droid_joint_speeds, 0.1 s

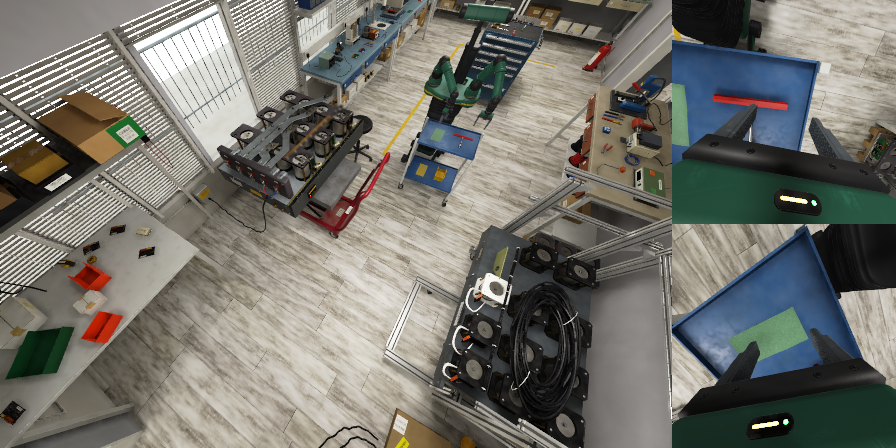R joints -11 41 36 93 -29 55 -20, 443 88 920, 0 0 -100, -98 22 0, 87. L joints 40 20 5 115 -3 44 -33, 374 422 940, 0 1 -100, 0 100 1, 89. Torso joints 619. Base. Camera 2699 310 2426, -39 -28 -88, -55 84 -2

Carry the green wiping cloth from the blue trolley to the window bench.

[0.06, 0.14, 0.12, -0.14, -0.15, 0.07, -0.65, 0.21, -0.13, 0.01, 0.02, 0.06, -0.01, -0.07, 0.16, 0.23, 0.000, 0.000, 0.000, 0.00]
